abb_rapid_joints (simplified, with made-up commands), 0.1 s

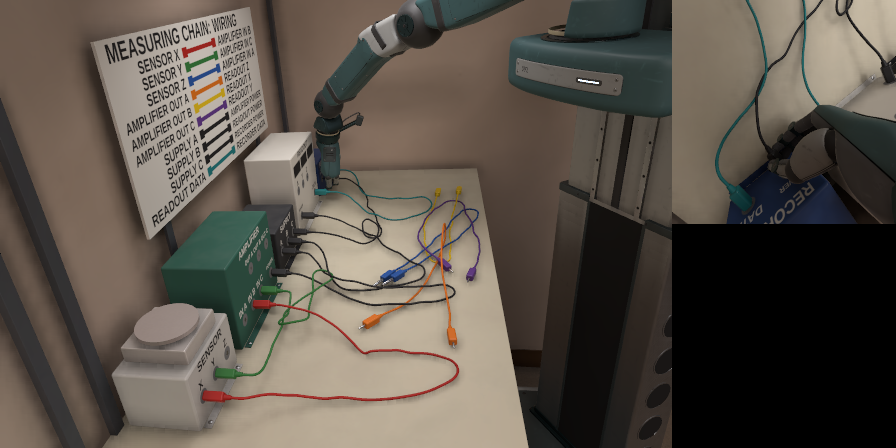R joints 68 98 31 40 -138, 291 -651 47, -15 -70 -70, 32 63 -70, 9, tips 16 35 124, 23 59 125, 7 58 125. Torso joints 849. Base. Camera 711 651 567, -28 -86 -44, -93 35 -9
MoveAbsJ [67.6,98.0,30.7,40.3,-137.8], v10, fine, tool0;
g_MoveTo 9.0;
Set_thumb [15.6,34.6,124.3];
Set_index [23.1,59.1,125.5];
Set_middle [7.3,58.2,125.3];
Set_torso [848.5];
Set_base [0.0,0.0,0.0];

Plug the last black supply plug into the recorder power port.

MoveAbsJ [67.4,99.1,28.5,41.2,-137.6], v100, fine, tool0;
g_MoveTo 0.0;
Set_thumb [15.5,49.2,119.4];
Set_index [22.1,52.3,123.0];
Set_middle [5.9,50.9,121.9];
